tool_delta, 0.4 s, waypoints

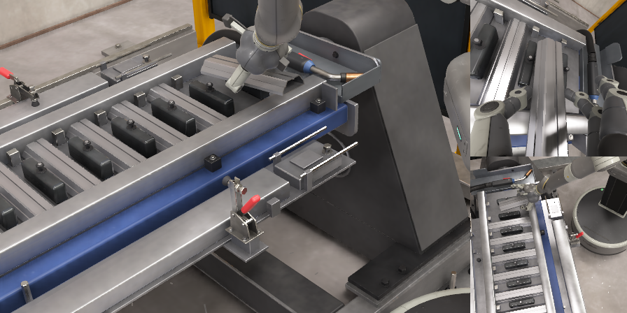R -20 835 1562, -24 75 62, 65 -35 68, 58, tips 0 -42 176, 30 95 176, 0 39 178, -30 96 176. Camera 943, -3 56 83, 100 6 0

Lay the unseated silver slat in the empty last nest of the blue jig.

R499507500495498503485t500524494i500500500m500464489r500500500
